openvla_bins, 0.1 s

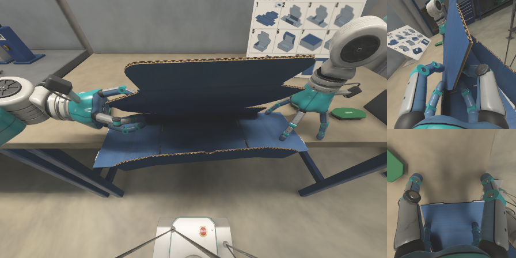R 303 -18 396, 4 64 76, -69 57 -44, 126, tips 0 -73 123, 73 0 123, 0 73 123, -75 0 122. L -122 -37 300, 97 7 25, 18 50 -85, 39, tips 0 27 123, 27 0 123, 0 -26 123, -27 0 123. Base. Head 0 50. Camera 1106, 0 -64 -77

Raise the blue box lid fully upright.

128 128 128 128 128 128 238 128 128 128 128 128 128 128 128 128 129 128 128 128 130 129 131 128 129 81 128 128 128 128 128 128 128 128 128 128 128 128 128 128 128 128 128
